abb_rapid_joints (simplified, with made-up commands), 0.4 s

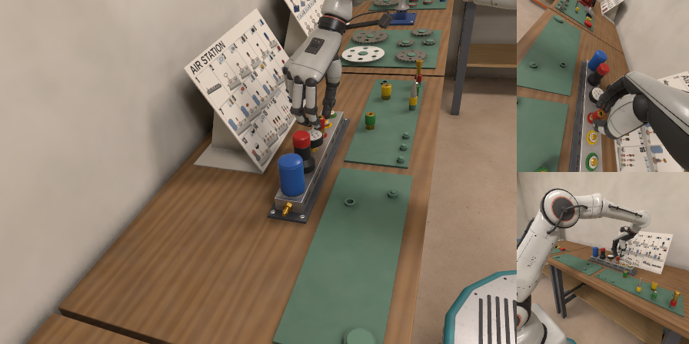R joints 20 26 71 7 98 -122, 664 -72 88, 2 -1 -100, 40 92 0, 28, tips 21 42 177, 34 91 178, 9 91 178, -14 57 94, -30 56 84. Torso joints 249. Base. Camera 396 801 598, 38 -72 -58, -92 -37 -13
MoveAbsJ [19.5,25.6,70.6,7.1,98.4,-121.5], v10, fine, tool0;
g_MoveTo 28.3;
Set_thumb [21.2,41.8,176.9];
Set_index [33.8,91.4,178.1];
Set_middle [8.5,91.4,177.7];
Set_ring [-13.8,56.7,93.8];
Set_little [-30.0,55.9,84.4];
Set_torso [249.3];
Set_base [0.0,0.0,0.0];

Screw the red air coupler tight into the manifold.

MoveAbsJ [17.6,41.0,46.9,-14.7,134.2,-158.0], v300, fine, tool0;
g_MoveTo 25.1;
Set_thumb [21.2,44.8,176.9];
Set_index [33.8,89.4,178.1];
Set_middle [8.6,89.4,177.7];
Set_ring [-13.9,56.8,94.0];
Set_little [-30.3,56.0,83.9];
Set_base [-0.2,-0.2,0.0];
